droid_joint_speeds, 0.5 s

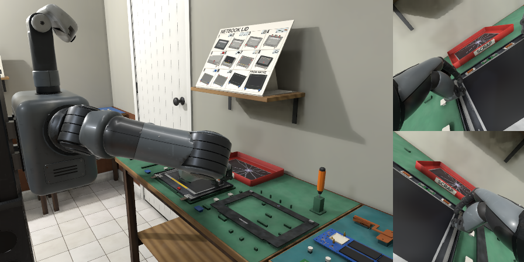R joints 62 65 -90 117 11 -50 100, 585 -98 22, 21 13 -97, 97 9 22, 4, tips 19 32 123, 25 62 125, 6 43 75, -13 40 67. L joints 12 41 -32 118 13 -59 49, 580 151 22, 21 -17 -96, -97 8 -23, 3, tips 20 -33 123, 25 -62 125, 6 -44 75, -13 -40 67. Torso joints 590. Base. Camera -61 -906 502, 54 80 -25, 83 -56 -2

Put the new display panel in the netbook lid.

[-0.01, 0.03, 0.00, 0.01, 0.00, 0.02, 0.00, 0.96, -0.007, -0.003, 0.001, 0.000, 0.000, 0.000, 0.000, 0.000, 0.000, 0.000, 0.000, 0.000, -0.01, 0.02, 0.02, 0.01, 0.02, 0.01, -0.01, 0.96, -0.008, 0.006, 0.001, 0.000, 0.000, 0.000, 0.000, 0.000, 0.000, 0.000, 0.000, 0.000, 0.000, 0.000, 0.000, 0.000]
